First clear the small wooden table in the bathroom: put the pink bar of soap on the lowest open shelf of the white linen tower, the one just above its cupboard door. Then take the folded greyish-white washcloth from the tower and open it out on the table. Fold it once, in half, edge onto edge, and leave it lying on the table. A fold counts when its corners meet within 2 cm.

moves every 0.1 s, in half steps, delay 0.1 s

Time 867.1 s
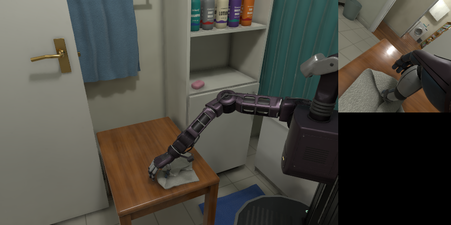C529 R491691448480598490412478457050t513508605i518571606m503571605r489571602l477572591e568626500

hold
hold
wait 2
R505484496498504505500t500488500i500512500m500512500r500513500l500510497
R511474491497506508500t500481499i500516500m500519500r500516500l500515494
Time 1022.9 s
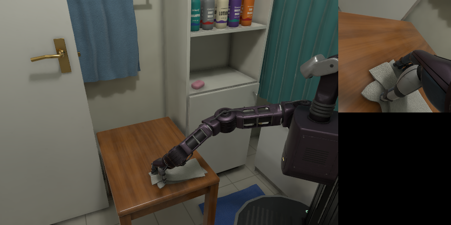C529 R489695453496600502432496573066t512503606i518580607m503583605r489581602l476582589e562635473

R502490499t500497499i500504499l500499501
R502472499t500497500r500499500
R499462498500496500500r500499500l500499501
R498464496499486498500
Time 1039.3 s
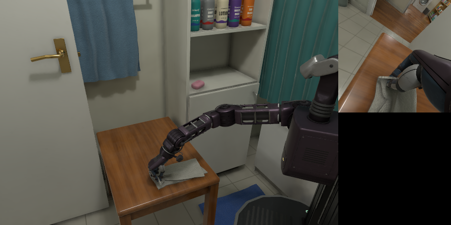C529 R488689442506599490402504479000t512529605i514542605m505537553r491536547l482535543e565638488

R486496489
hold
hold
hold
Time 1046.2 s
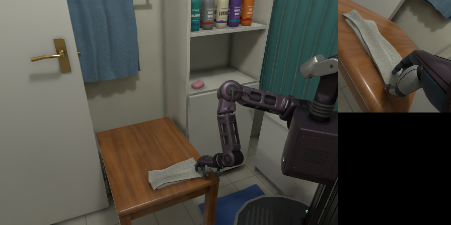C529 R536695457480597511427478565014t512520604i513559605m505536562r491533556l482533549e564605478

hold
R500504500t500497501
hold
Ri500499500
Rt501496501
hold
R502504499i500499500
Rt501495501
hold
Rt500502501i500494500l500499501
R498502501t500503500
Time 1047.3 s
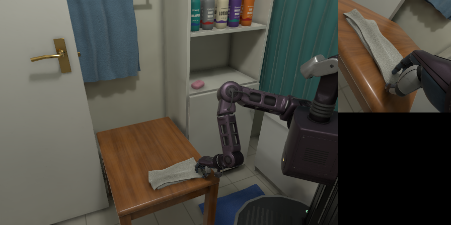C529 R537696457480597511427478565013t513522604i513559606m505536562r491533556l482533549e564606478

R495502502497500499500t500504500i500494500
R494502505497500497500t500505500i501493500
R495502504t500504500i501493500
R495500504499500498500t500504500i501493500
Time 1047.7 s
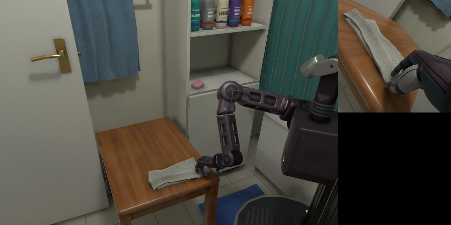C529 R536696458481598510427479565006t513526605i513553606m505536562r491533556l482532550e564606479

R495500504t500505500i501492499
R495502502t500505500i501491499
R496502502t500506499i501492498
Rt500508499i502492498
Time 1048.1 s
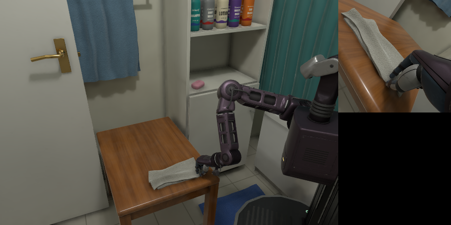C529 R535695459481598510427480565000t513529605i513547606m505536562r491533556l482532550e564605480

Rt500506499i501496499
Rt500508498i501493498r500500499
Rt501513495i502487495m500500498r500500498l501501498
Rt501516494i503484494m500500497r500500497
R500502500i502485494
Rm500500497r500500498l501500498
Rr500500498
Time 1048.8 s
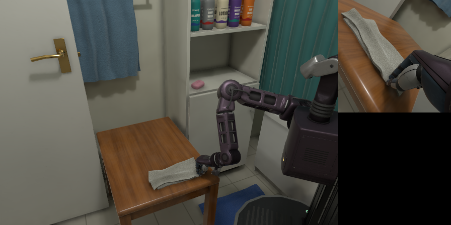C529 R535695459481598510427480565000t513530605i514543605m505536559r491533553l482533548e564605480

Rm500500497r500500498l500500498
R500492500499500498500r500500498l500500498e502498510
R500480500497500497500m500500497r500500498e508494527
R500468500496500495500r500500498l500501498e512492541
R500464500496500495500t501514495i502488494m500500498r500501498e513486538
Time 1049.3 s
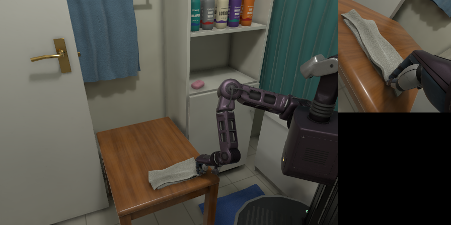C529 R535694459482598509427481565000t513532605i515540605m505536556r492533550l482533545e565605483

R500468500m500501498l500501498e511484524
R500484500499500498500r500501499
Ri501488495m500501499r500501499l500501499
Ri501490496r500501499
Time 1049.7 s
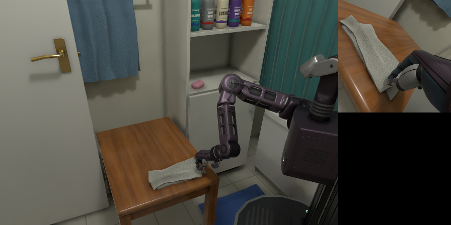C529 R535688459485599507426484566000t512533604i516540604m505537553r492534548l482535543e567602488

Ri501489495r500501499
Rt501508498i499494498r500501500
Rt501502499i498501500m500500503r500500502l501499502
Rt502503499i500502500m500499505r500499504l501498504
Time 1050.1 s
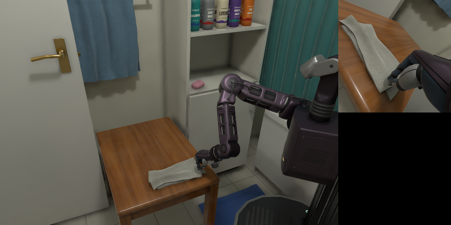C529 R535688459485599507426484566000t511533605i515539604m505538553r492535547l482535543e567602488

Ri500502501m500499506r500499505l501498504
Ri500501500m500499505r500499504l500499503
Rt501505499i500499500m500500503l500500502
R501500497499500498500t501506499i501497499m500500501
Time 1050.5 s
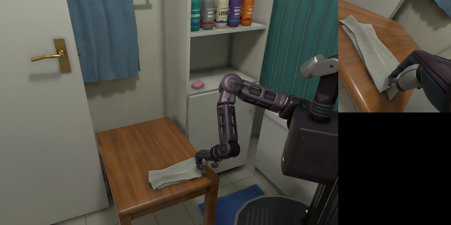C529 R535688459485599507426484566000t512532604i515542605m505536559r492534552l482533547e567602488

R506502493496500495500t501500499i500502500e501494497
R508504490491500491500t501491500i499511501m500500502r500500502l500500501e503490497
R512508488491500489500t501486500i499516500
R512508488491500489500i498514500l500500501
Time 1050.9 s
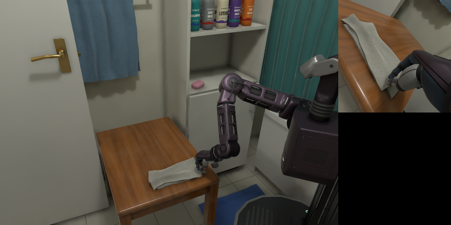C529 R536689458488599504426489566000t512532604i515545606m505536560r492534554l482533548e567601488

R514508487491502489500l500500501
R511508486490500487500
R511508486492500486500i499500500
R512508488492500486500
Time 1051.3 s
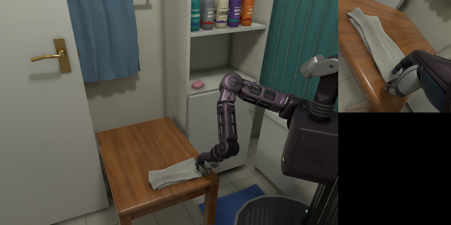C529 R538691455496600497426499567015t513520604i513559606m505536562r492534555l482533550e567602489

R514508487491500489500
R512508488491500491500
R507504492495500494500
hold
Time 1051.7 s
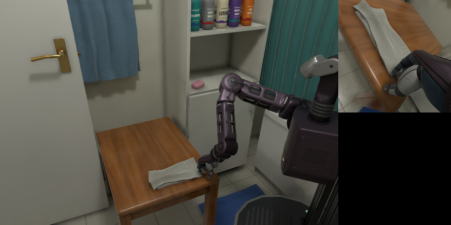C529 R541692453504600491426509567015t513520604i513559606m505536562r492534555l482533550e568603491

hold
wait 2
R500502500
R498512501
R498520501
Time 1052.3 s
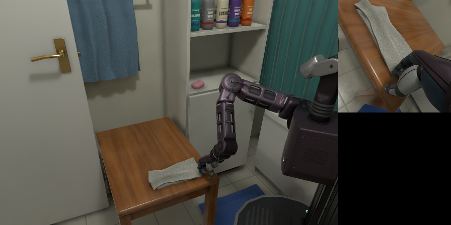C529 R541693452506599490426511567015t513520604i513559606m505536562r492534555l482533550e567604491

R500516500
R499508498
hold
hold
R502502499
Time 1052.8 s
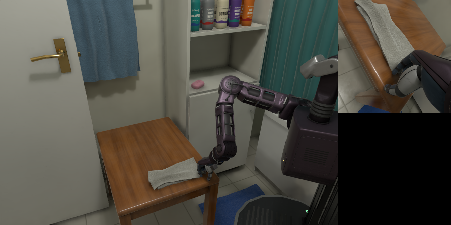C529 R541695453505599490426510567015t513520604i512559605m505536562r492534555l482533550e567605491

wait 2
R502500499
R507500501
R512500503
R517500503i501500499
R517500503
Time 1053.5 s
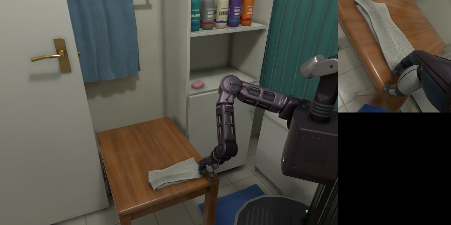C529 R542695453505599490426510567015t513520604i513558605m505536562r492534555l482533550e567605491

R515500504
R512500503
R510500502i499500500
R504500500i499500501
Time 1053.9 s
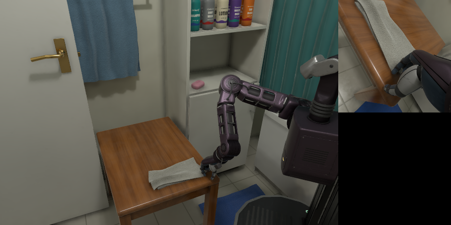C529 R545695454505599490426511566015t513520604i514559605m505536562r492534555l482533550e567605492

hold
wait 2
R504500500
R511502504i499500500
R516502506
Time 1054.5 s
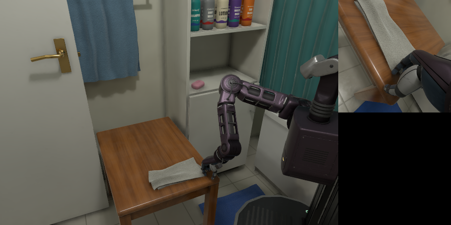C529 R546695454505599490426511566015t513520604i513559606m505536562r492534555l482533550e568605493

R517500508
R517500508
R516500506
R512502503
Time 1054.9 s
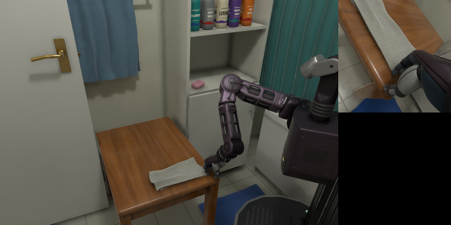C529 R549695456505599490426510566015t513520604i512559606m505536562r492534555l482533550e568605494

R507502501
hold
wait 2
R501500502
R498500505i501500500
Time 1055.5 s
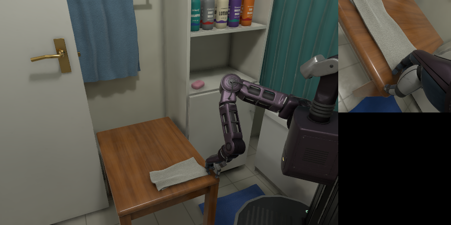C529 R550695456505599490426510567015t513520604i512559606m505536562r492534555l482533550e568605495

R498500510
R498502510
R498502510
R498502510i499501500
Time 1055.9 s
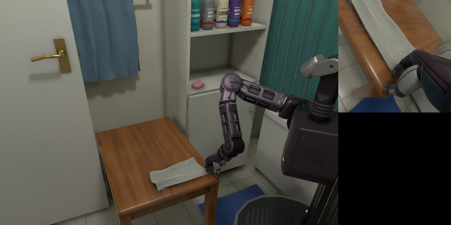C529 R550695458505599490426511567015t513520604i513558605m505536562r492534555l482533550e569605496

R497500508
Ri499502500
hold
Ri499502500
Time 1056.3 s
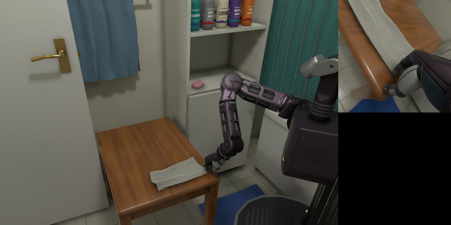C529 R549696459505599490426511567015t513520604i513558605m505536562r492534555l482533550e570604497

hold
R500498500i499502500
R502490499
R504480500503500501500i500502500
R515472504505500506500
R524468509509500509500i500499500
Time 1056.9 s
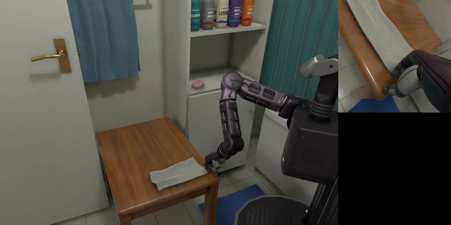C529 R550693460505600491426509567016t513520604i512560605m505536562r492534555l482533550e571602498

R531468510509498511500
R531472510509498509500e504468480
R520484506507500506500
hold
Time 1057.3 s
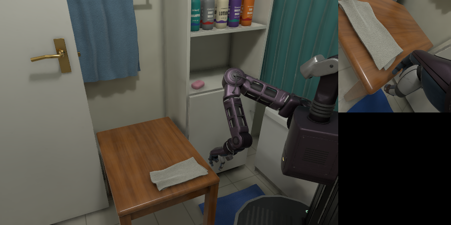C529 R555688462498600496425501566015t513520604i512559605m505536562r492534555l482533550e571598496

hold
hold
R491508500497500497500
R479520503491500491500
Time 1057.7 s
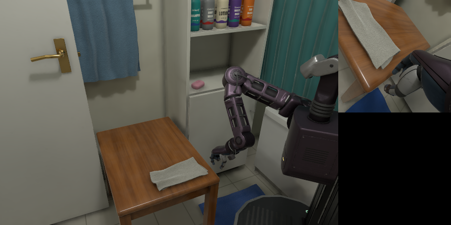C529 R555687462498600498425500567015t513519604i512559605m505536562r492534555l482533550e571596495

R471530504490500487500
R473530503491500489500
R481528502493500494500
R488528499497500497500
